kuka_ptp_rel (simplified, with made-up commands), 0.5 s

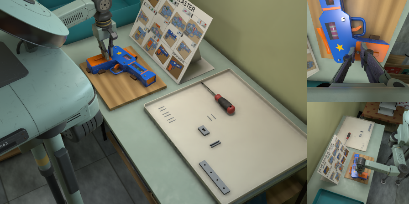R joints -101 101 79 104 76 97 87, 551 353 79, 0 0 -100, -100 4 0, 14. Torso joints 555. Base. Camera -41 -734 1004, 43 56 -71, 78 -62 -3

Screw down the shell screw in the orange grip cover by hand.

PTP_REL {A1 0.09, A2 5.85, A3 4.79, A4 -1.18, A5 -4.34, A6 -5.56, A7 -59.11}
